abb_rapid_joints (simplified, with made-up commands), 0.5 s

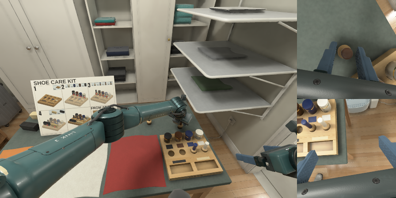R joints 54 86 -73 129 -120 41 -154, 422 -294 1015, 55 27 -79, 45 -89 0, 110. L joints 66 -5 -84 40 -124 51 -154, 633 -60 893, 42 -21 -88, -44 -90 0, 35. Torso joints 497. Base. Head 12 38. Camera 114 18 1437, 77 16 -62, 21 -98 0
T_ROB_R: MoveAbsJ [54.1,86.5,-73.5,128.8,-120.2,40.9,-153.9], v10, fine, tool0;
T_ROB_R: g_MoveTo 110.0;
T_ROB_L: MoveAbsJ [66.3,-5.1,-83.9,40.3,-123.7,51.5,-154.1], v10, fine, tool0;
T_ROB_L: g_MoveTo 34.5;
Set_torso [496.8];
Set_base [0.0,0.0,0.0];
Set_head [12.0,38.0];

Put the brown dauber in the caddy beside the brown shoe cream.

T_ROB_L: MoveAbsJ [66.3,-5.0,-84.0,40.6,-123.8,51.4,-153.9], v10, fine, tool0;
T_ROB_L: g_MoveTo 25.9;
Set_base [0.2,0.1,0.0];
